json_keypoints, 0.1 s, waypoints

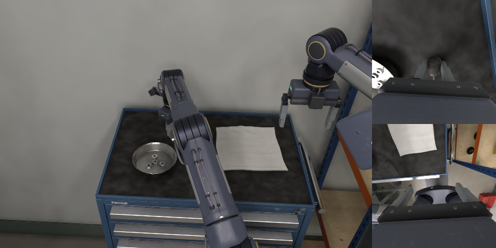R 377 25 295, 0 0 -100, 0 -100 0, 110. L 638 399 23, 0 0 -100, 83 -56 0, 35. Camera -370 301 891, 77 4 -64, 6 -100 1
{"right": {"points": [376.9, 25.1, 414.7, 376.7, 89.9, 294.6, 376.7, -40.1, 294.8]}, "left": {"points": [638.1, 399.8, 143.3, 660.8, 383.9, 23.3, 615.2, 415.0, 23.2]}}

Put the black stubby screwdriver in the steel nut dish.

{"right": {"points": [376.5, 24.7, 415.0, 376.4, 89.6, 294.9, 376.4, -40.4, 295.0]}, "left": {"points": [629.2, 400.6, 187.9, 645.5, 390.2, 67.8, 612.6, 412.7, 68.0]}}
